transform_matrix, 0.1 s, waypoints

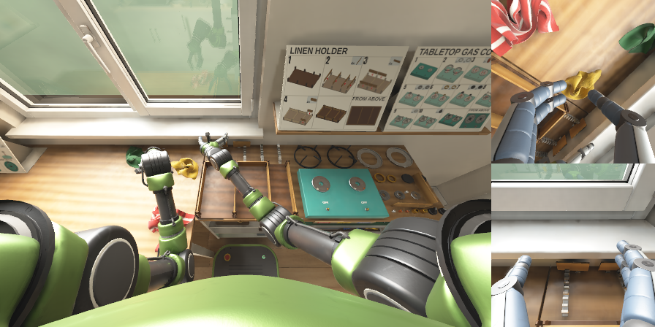R 688 174 971, 92 0 -39, 3 -100 9, 126, tips 0 -74 145, 12 72 146, -12 72 147. L 475 364 1007, 20 16 -97, 75 61 26, 32, tips 0 31 146, 12 -18 147, -12 -18 146. Base. Head 0 58. Camera 102 2 1648, 53 0 -85, 0 -100 0
right matrix: 0.387 0.031 0.922 0.688 0.091 -0.996 -0.005 0.174 0.918 0.086 -0.388 0.971; gripper: 0.126; thumb: 0.000 -0.074 0.145; index: 0.012 0.072 0.146; middle: -0.012 0.072 0.147
left matrix: -0.630 0.750 0.200 0.475 0.776 0.609 0.164 0.364 0.001 0.258 -0.966 1.007; gripper: 0.032; thumb: 0.000 0.031 0.146; index: 0.012 -0.018 0.147; middle: -0.012 -0.018 0.146
base: 0.000 0.000 0.000
head: -0.001 1.013

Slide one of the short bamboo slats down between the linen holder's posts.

right matrix: 0.382 0.035 0.923 0.688 0.100 -0.995 -0.003 0.173 0.919 0.094 -0.384 0.940; index: 0.012 0.072 0.147
left matrix: -0.632 0.749 0.200 0.475 0.775 0.610 0.163 0.364 0.000 0.258 -0.966 0.976; index: 0.012 -0.019 0.147; middle: -0.012 -0.018 0.147
head: 0.002 1.013
